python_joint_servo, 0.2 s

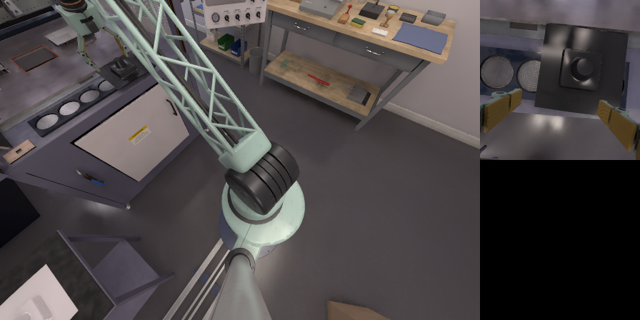R joints 17 55 61 1 57 -6, 1037 -292 1029, 14 -2 -99, -19 -98 -1, 156. Torso joints 155. Base. Camera 9 154 1564, 21 -40 -89, -88 -47 0
arm.servo_j([0.288, 0.952, 1.059, 0.023, 0.987, -0.107])
arm.gripper.move(0.156)
torso.move(0.155)
base.move(0.000, 0.000, 0.000)

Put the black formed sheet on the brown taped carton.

arm.servo_j([0.319, 1.003, 0.952, 0.020, 1.024, -0.133])
